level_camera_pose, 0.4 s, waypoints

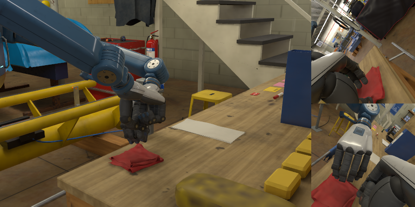R -47 371 945, 4 100 6, 64 -7 76, 0, tips 30 63 114, 25 66 176, 8 62 106, -14 57 94, -32 55 85. L -63 428 1055, 10 92 -37, 59 24 77, 36, tips 21 -38 176, 30 -95 178, 5 -95 178, -17 -95 172, -39 -99 155. Camera 1345, 0 28 96, 100 1 0
R488593486504600506564493576000t500500500i500500500m500500500r500500500l500500500 L484607514510592463559524577036t500500500i500500500m500500500r500500500l500500500

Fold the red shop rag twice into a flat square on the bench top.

Ri500502501 L483594515510592463559524577036t500501500r500499500
